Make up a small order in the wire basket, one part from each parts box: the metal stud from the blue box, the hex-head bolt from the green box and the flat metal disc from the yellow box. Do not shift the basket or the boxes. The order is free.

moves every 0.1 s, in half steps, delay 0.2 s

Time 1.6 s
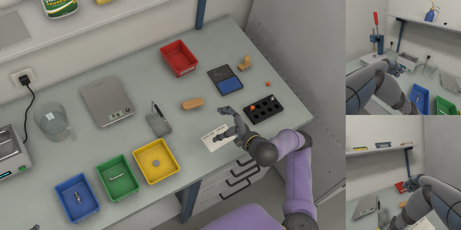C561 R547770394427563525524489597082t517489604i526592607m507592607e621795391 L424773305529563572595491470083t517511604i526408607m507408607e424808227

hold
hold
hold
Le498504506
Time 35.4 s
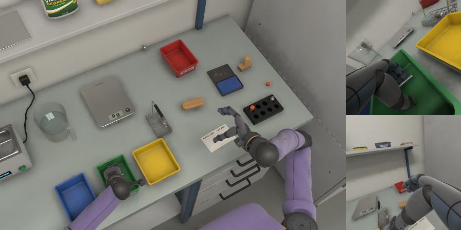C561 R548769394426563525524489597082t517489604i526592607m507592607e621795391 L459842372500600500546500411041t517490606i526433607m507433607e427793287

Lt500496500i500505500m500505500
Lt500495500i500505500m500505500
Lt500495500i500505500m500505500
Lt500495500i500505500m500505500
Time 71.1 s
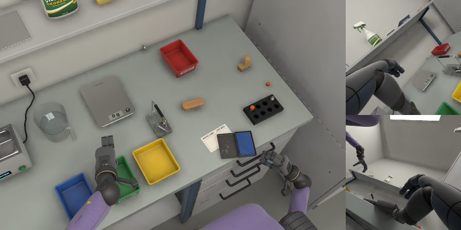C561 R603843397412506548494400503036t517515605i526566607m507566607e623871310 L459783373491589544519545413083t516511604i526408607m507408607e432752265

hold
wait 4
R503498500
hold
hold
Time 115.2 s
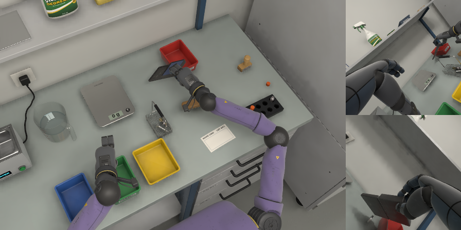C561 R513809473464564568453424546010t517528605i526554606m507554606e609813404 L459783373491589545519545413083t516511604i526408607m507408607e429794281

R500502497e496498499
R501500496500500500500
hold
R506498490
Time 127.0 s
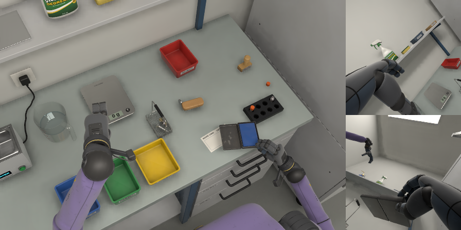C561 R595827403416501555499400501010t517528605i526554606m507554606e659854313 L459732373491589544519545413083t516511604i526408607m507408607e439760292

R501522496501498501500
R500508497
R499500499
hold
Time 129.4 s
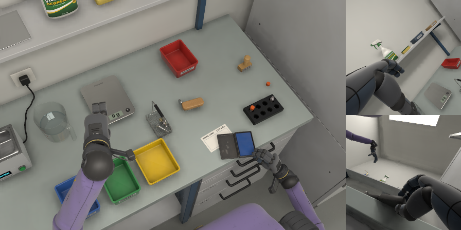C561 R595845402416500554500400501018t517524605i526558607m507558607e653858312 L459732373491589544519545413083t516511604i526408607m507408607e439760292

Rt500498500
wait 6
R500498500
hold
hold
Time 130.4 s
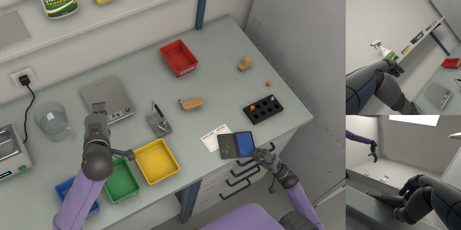C561 R595845402416500554500400501030t517517605i526563607m507563607e653858312 L459732373491589544519545413083t516511604i526408607m507408607e439760292

hold
R512496489
R523496480
R528496477
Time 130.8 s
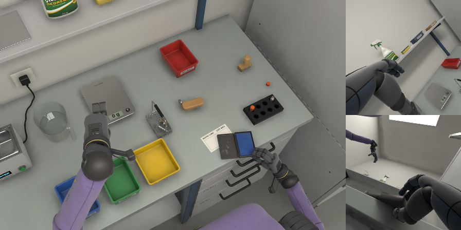C561 R596845402416500554500400501030t517517605i526563607m507563607e653858312 L459732373491589544519545413083t516511604i526408607m507408607e439760292

R529496480
R527498481
R523496483499500499500t500494500i500506500m500506500
R515490492497496495500t500482500i500518500m500518500
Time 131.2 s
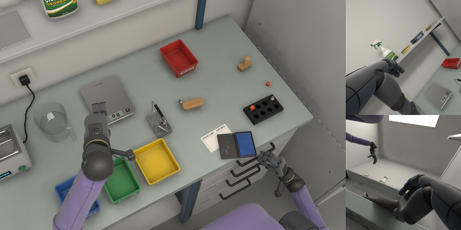C561 R602845398416500554500400501030t517517605i526563607m507563607e656856308 L459732373491589544519545413083t516511604i526408607m507408607e439760292

R508482499495492490500t500474499i500528500m500527500
R504478501493490486500m500523500
R503474503490488484500t500486498
R504474504489488482500
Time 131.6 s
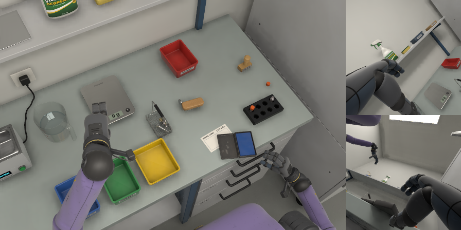C561 R605843397414507550494400504070t517498606i526584607m507584607e660852307 L459732373491589544519545413083t516511604i526408607m507408607e439760292

R503474503492488482500
R500474503492488482500
R500476503492490482500
R500478503493490481500
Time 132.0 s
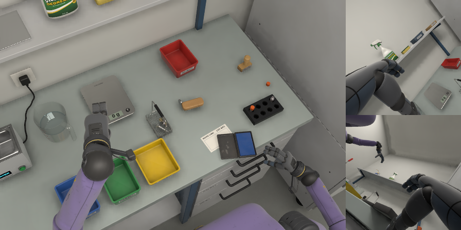C561 R605838398412522541480402510082t516489604i526592607m507592607e670843311 L459732373491589544519545413083t516511604i526408607m507408607e439760292

R499478504493488481500
R499478504493488481500
R496478504493490481500
R495480503494490479500
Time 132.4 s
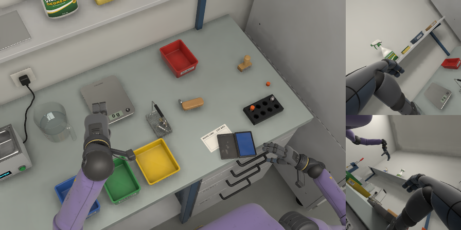C561 R605834399413537532465407513082t516488604i526592607m507592607e677832316 L459732373491589544519545413083t516511604i526408607m507408607e439760292

R495482503494490479500
R493482505494490479500
R492482503493490481500
R492484503494490479500e505470528
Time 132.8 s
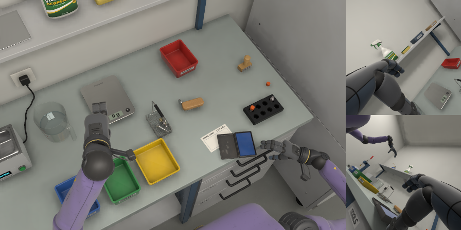C561 R604831400418552523450415514082t516488604i526592607m507592607e681821323 L459732373491589544519545413083t516511604i526408607m507408607e439760292

R490486505496490478500e499482531
R490486505497490479500e498482533
R490486505497490479500e496482534
R488488505497490479500e495482536
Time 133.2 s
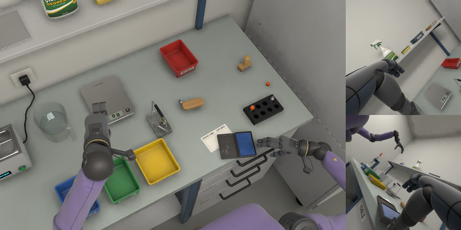C561 R602828401426565515436424513082t516488604i526592607m507592607e682814329 L459732373491589544519545413083t516511604i526408607m507408607e439760292

R488490505497492479500e494486534
R488490505497492479500e492484536
R486492504497492479500e491482537
R483494504499490477500e491480537
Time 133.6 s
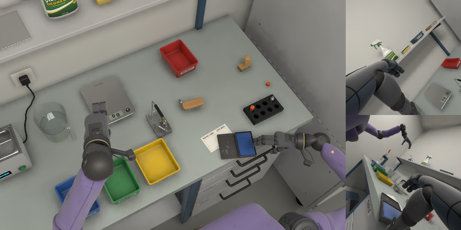C561 R600827403436577508424436510082t516488604i526592607m507592607e682810336 L459732373491589544519545413083t516511604i526408607m507408607e439760292

R483494504499490477500e488470543
R483494504499492477500
R482496505499492477500
R480496504500492479500
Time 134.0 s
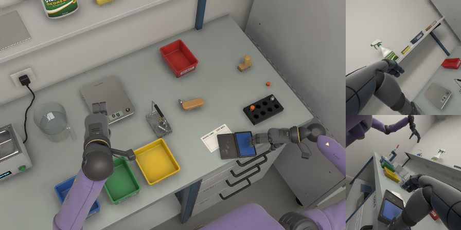C561 R597826404450587502414450505082t516488604i526592607m507592607e680806343 L459732373491589544519545413083t516511604i526408607m507408607e439760292

R480498504500492479500
R480500504501490477500
R478500504501490477500
R478500504501492477500
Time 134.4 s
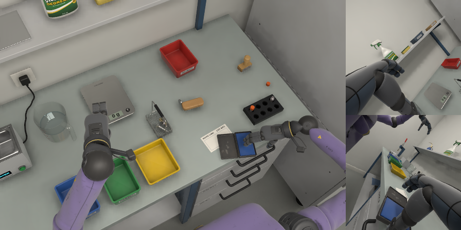C561 R593826406465594499406465500082t516488604i526592607m507592607e677799351 L459732373491589544519545413083t516511604i526408607m507408607e439760292

R478502504501492477500
R478504504502492480500
R478504504502492480500
R480502501502492483500
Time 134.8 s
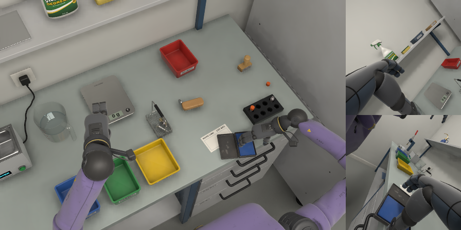C561 R589827407482598498402482493082t516488604i526592607m507592607e671793360 L459732373491589544519545413083t516511604i526408607m507408607e439760292

R485500502502494489500
R492500501502498494500
hold
hold
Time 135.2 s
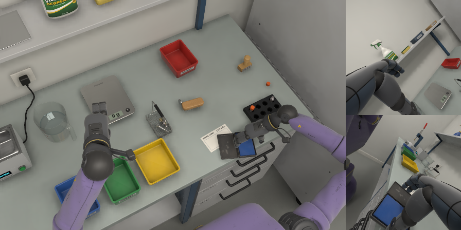C561 R585829408493600499401493488082t516488604i526592607m507592607e666788366 L459732373491589544519545413083t516511604i526408607m507408607e439760292

R500496497500500500500
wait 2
R503512497
R503526497
R503530497
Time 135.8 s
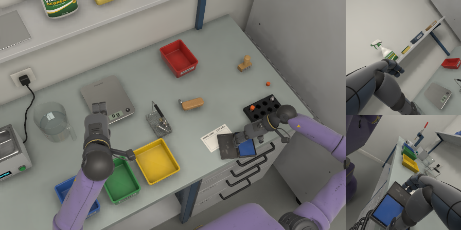C561 R585829408493600499401493488082t516488604i526592607m507592607e666788367 L459732373491589544519545413083t516511604i526408607m507408607e439760292

R503526497
R501514496
hold
hold
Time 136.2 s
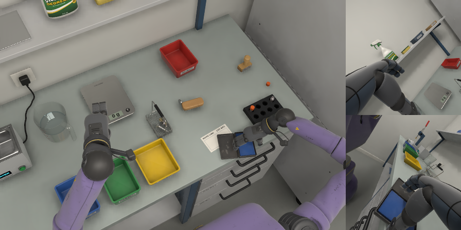C561 R586836408493600499401493488082t516488604i526592607m507592607e666789367 L459732373491589544519545413083t516511604i526408607m507408607e439760292

hold
R500498497
R500502497
R500508497
R500508497
R500506497
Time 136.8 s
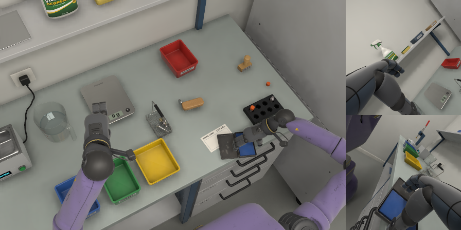C561 R586836408493600499401493488082t516488604i526592607m507592607e666789366 L459732373491589544519545413083t516511604i526408607m507408607e439760292

R500506497
R500508497e498492506
R500508497e498492506
R500506497e498494506
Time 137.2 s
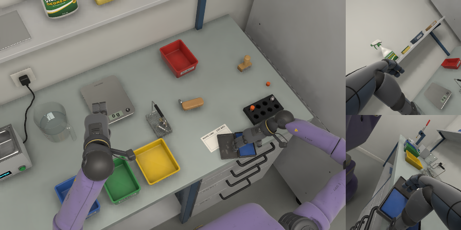C561 R586838408493600499401493488082t516488604i526592607m507592607e666789367 L459732373491589544519545413083t516511604i526408607m507408607e439760292

R501508499e498498506
R500506497e498498506
R500506497e496498504
R500506497
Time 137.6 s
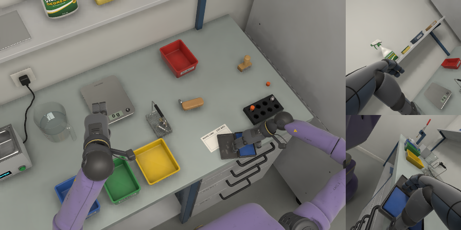C561 R586841408493600499401493488082t516488604i526592607m507592607e666789367 L459732373491589544519545413083t516511604i526408607m507408607e439760292

R500508497
hold
R500496497
Rm500499500
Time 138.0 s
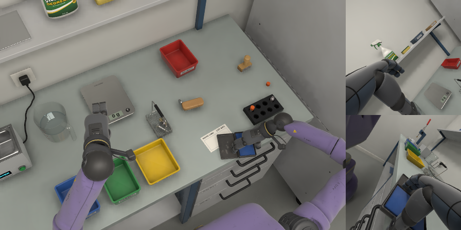C561 R586842408493600499401493488082t516488604i526592607m507592607e665789367 L459732373491589544519545413083t516511604i526408607m507408607e439760292

Ri500499500
hold
hold
hold
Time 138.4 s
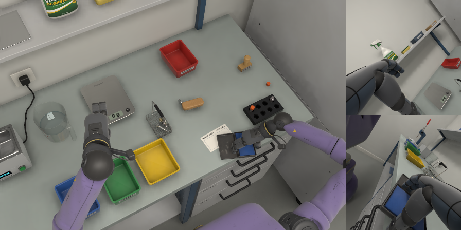C561 R586842408493600499401493488082t516488604i526592607m507592607e665789367 L459732373491589544519545413083t516511604i526408607m507408607e439760292

Rt500510502i500495500m500495500
R500496497
Rt500509501i500495500m500495500
Rt500501500i500495500m500495500
Ri500495500m500495500
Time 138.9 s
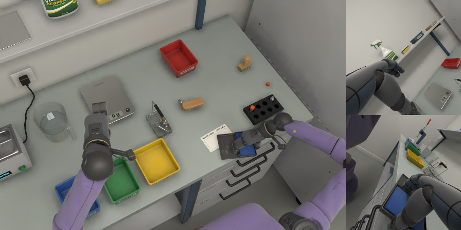C561 R586842408493600499401493488077t517495605i526588606m507588606e665788367 L459732373491589544519545413083t516511604i526408607m507408607e439760292

R500496497i500494500m500494500
Ri500494500m500494500
Ri500494500m500499500
Rt500503501i500499501m500499501
Rt500515502i500493500m500496500
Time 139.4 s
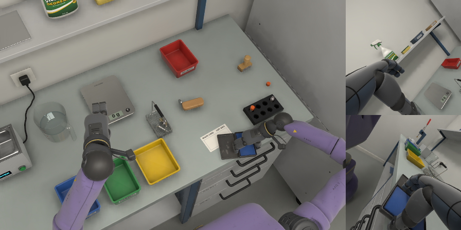C561 R586842408493600499401493488074t517494605i526583606m507583606e665789367 L459732373491589544519545413083t516511604i526408607m507408607e439760292

Rt501526502i500485500m500492501
Rt501532500i500478498m500488500
Rm500488500
R501500499501500499500i500478498m500487500
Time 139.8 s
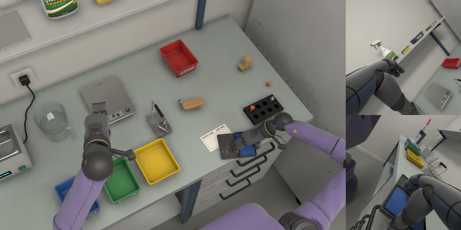C561 R586842408493600499401493488070t517497606i526583606m507583606e665789367 L459732373491589544519545413083t516511604i526408607m507408607e439760292

hold
hold
R501492499
R500480500
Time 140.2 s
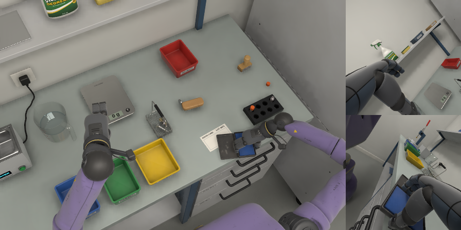C561 R586841408492600499401492488067t517499606i526582606m507582606e666789367 L459732373491589544519545413083t516511604i526408607m507408607e439760292

R497468503
R496458504
R491446513
R486440525
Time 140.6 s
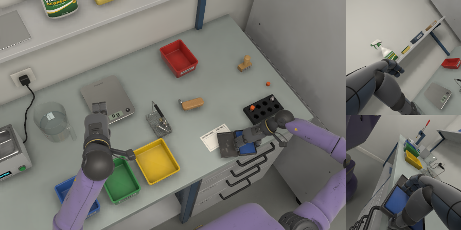C561 R585837409493600499401493488067t517499606i526581606m507582606e665788367 L459732373491589544519545413083t516511604i526408607m507408607e439760292

R480442541500502500500
R476450551500504500500
R475460555501512499500
R477470557501520499500e459482528
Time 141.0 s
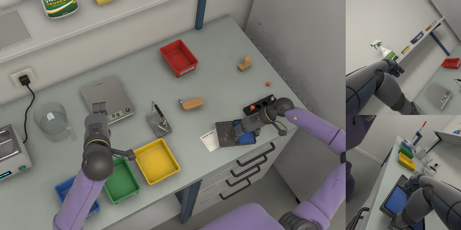C561 R582825416493600499401493489067t517499606i526581606m507582606e661782370 L459732373491589544519545413083t516511604i526408607m507408607e439760292

R479480551503524500500e467490522
R483488544501526501500e474486514
R485490538501528501500e474484514
R487494536501528499500e478486510
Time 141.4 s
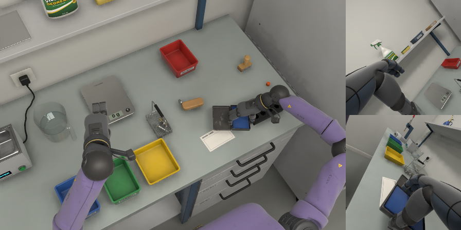C561 R577820429494600500400494504067t517499606i526581606m507582606e653777376 L459732373491589544519545413083t516511604i526408607m507408607e439760292

R488496535501526499500e478488510
R489496533503526500500e478494513
R489498533503526500500e475492513
R488500532500526500500
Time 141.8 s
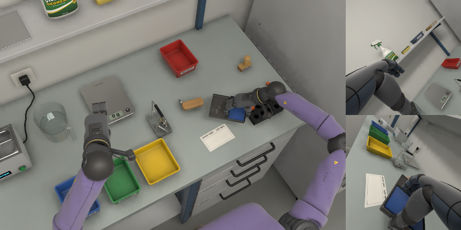C561 R575819437494600502403494524067t517499606i526581606m507582606e648774378 L459732373491589544519545413083t516511604i526408607m507408607e439759292

R491500532500526500500
R491500532503526500500
R491502532503526500500
R491502532501526499500
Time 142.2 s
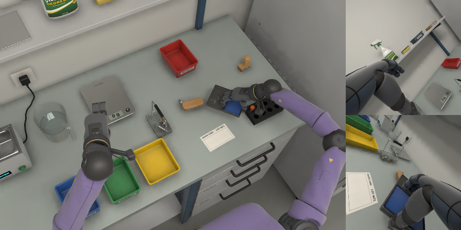C561 R572820445495600503410494543067t517499606i526581606m507582606e644772380 L459732373491589544519545413083t516511604i526408607m507408607e439760292

R492504533501526499500
R492506533501526501500t500527499e460484512
R494506534501526501500
R494506537501526499500
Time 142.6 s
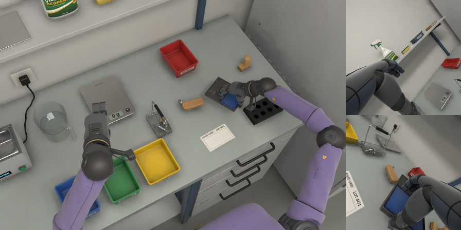C561 R570822453496600504420494560067t517499606i526581606m507582606e638769382 L459732373491589544519545413083t516511604i526408607m507408607e439760292

R494512537501526499500e447492515
R494514540501526499500e434484511
R497516546501526499500e427492513
R499520552503526500500e426514520
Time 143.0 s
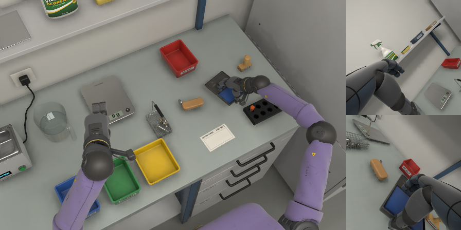C561 R569825462497600505434494575067t516499606i526581607m507581607e629766384 L459732373491589544519545413083t516511604i526408607m507408607e439760292

R502528555503520500500
R503530556501514499500
R507524543
R507518525
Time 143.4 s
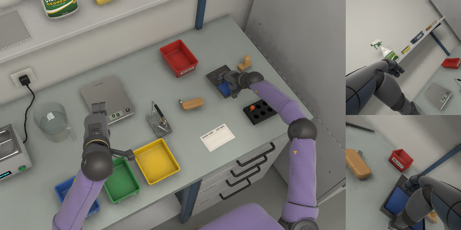C561 R569830475498600506447494585067t516499606i526581607m507581607e615768387 L459732373491589544519545413083t516511604i526408607m507408607e439760292

R505508510501500501500e492540509
R503500503
R504496498
hold
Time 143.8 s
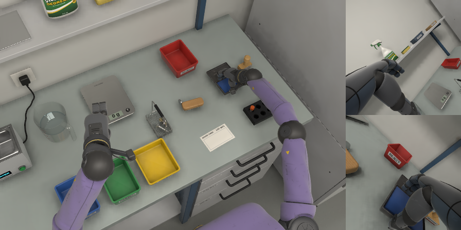C561 R570834481498600506449494586067t516499606i526581607m507581607e610778391 L459732373491589544519545413083t516511604i526408607m507408607e439759292

hold
hold
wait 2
R501496493
hold
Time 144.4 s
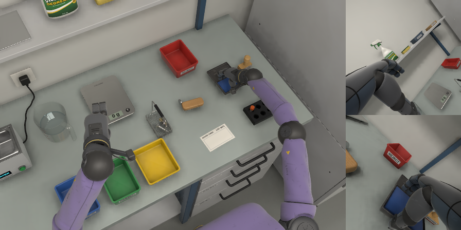C561 R570834481498600506449494586067t516499606i526581607m507581607e610779391 L459732373491589544519545413083t516511604i526408607m507408607e439760292

hold
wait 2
R500502494
R500506494
R501508496
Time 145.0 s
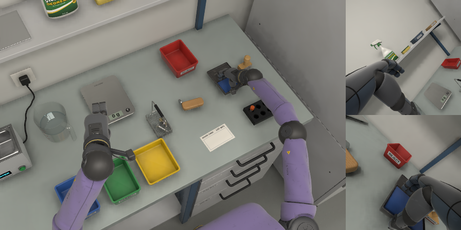C561 R570834480498600506449494586067t516499606i526581607m507581607e611778391 L459732373491589544519545413083t516511604i526408607m507408607e439759292

R501508496
R501508496
R501508496
R500506494500500503500
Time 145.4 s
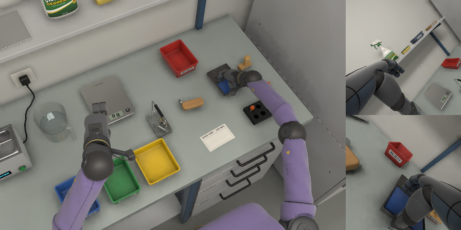C561 R570837480498600506449494586067t516499606i526581607m507581607e611779391 L459732373491589544519545413083t516511604i526408607m507408607e439759292

R500506494
R501506496
R501506496
R500508494
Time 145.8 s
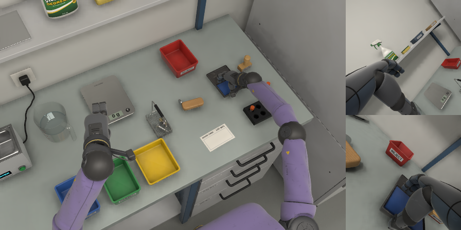C561 R570840480497600506449493586067t516499606i526581607m507581607e611781391 L459732373491589544519545413083t516511604i526408607m507408607e439759292

R500510494
R501496496500500500500
hold
hold
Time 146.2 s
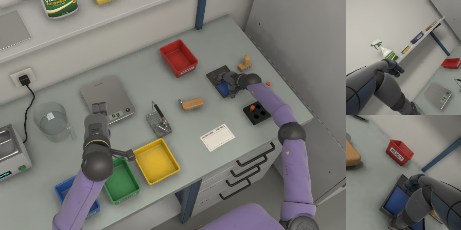C561 R570841480496600507449492586067t516499606i526581607m507581607e611782391 L459732373491589544519545413083t516511604i526408607m507408607e439759292

Rt502527499
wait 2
Rt501525500i500481499m500490500
R500496494499500499500t500511501i500492500m500496500
Rt500499500i500501500m500501500
Rt500497500i500503500m500503500
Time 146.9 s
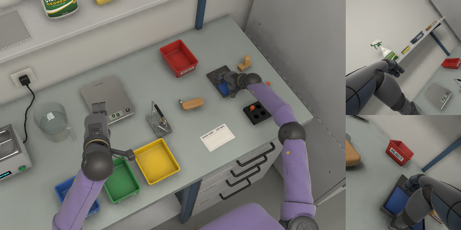C561 R570840480496600507449492586067t517498606i526581607m507581607e611781391 L459732373491589544519545413083t516511604i526408607m507408607e439760292

Rt500496500i500504500m500504500
Rt500493499i500510500m500509500
Rm500509500
R501496496i500506500m500506500
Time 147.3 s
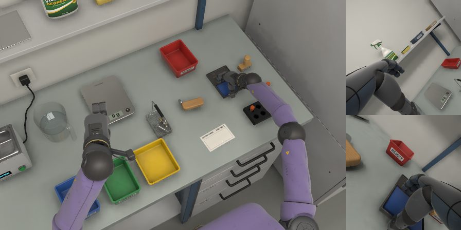C561 R570840480496600506449493586073t517495606i526584607m507584607e611782391 L459732373491589544519545413083t516511604i526408607m507408607e439760292

hold
hold
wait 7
R501490496
R502480494
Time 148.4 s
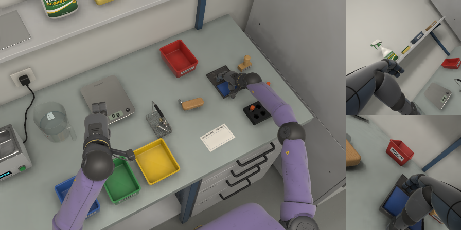C561 R570840480497600506449493586082t517489604i526592607m507592607e611782391 L459732373491589544519545413083t516511604i526408607m507408607e439759292

R501468493
R501456493
R501452493
R502454494
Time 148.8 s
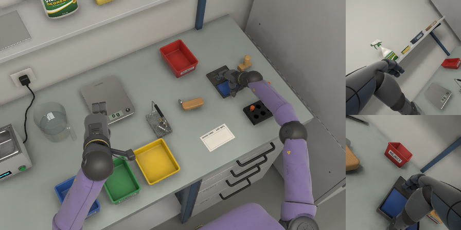C561 R571836480496600506449493586082t517489604i526592607m507592607e612779391 L459732373491589544519545413083t516511604i526408607m507408607e439760292

R502464494
R501476493
R501486496
R500492497
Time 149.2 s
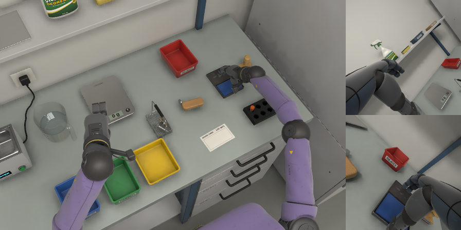C561 R571828479497600506449493586082t517489604i526592607m507592607e612774390 L459732373491589544519545413083t516511604i526408607m507408607e439759292

hold
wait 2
R502496494
R505492494501500501500
R508482494503498503500
